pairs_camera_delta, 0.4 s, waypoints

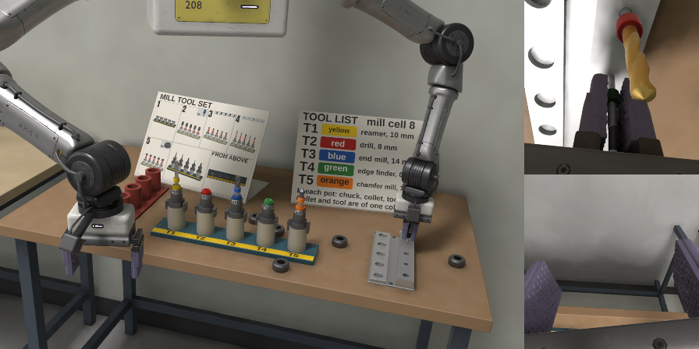R -260 150 905, -6 93 37, -100 -5 -4, 94. L 393 157 1465, -6 92 38, 97 15 -21, 11. Base. Camera 736, 6 -92 -38

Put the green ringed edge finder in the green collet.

R: position x=+0 y=+0 z=+0 | L: position x=-13 y=-86 z=-40 rotation rx=+0.0 ry=+0.0 rz=-0.1 grip=-5 | base forward=+0 left=+0 turn_left=+0.0
